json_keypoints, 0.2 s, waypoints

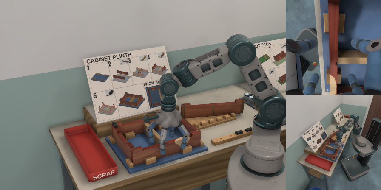R 432 -44 63, 0 0 -100, -2 -100 0, 111, tips 0 -63 157, 65 0 157, 0 67 158, -65 0 157. Base. Camera 140 1167 885, 28 -85 -44, -95 -31 -1
{"arm": {"points": [431.9, -44.2, 183.0, 432.9, 21.2, 63.0, 430.3, -109.4, 63.0], "thumb": [0.0, -62.9, 157.4], "index": [65.5, 0.0, 157.5], "middle": [0.0, 66.7, 157.8], "ring": [-64.7, 0.0, 157.4]}, "base": [0.0, 0.0, 0.000]}

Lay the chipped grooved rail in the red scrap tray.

{"arm": {"points": [431.2, -43.6, 179.9, 433.2, 10.9, 59.7, 430.1, -99.3, 60.2], "thumb": [0.0, -50.9, 157.4], "index": [53.5, 0.0, 157.5], "middle": [0.0, 55.7, 157.8], "ring": [-52.7, 0.0, 157.4]}, "base": [0.2, 0.0, 0.000]}
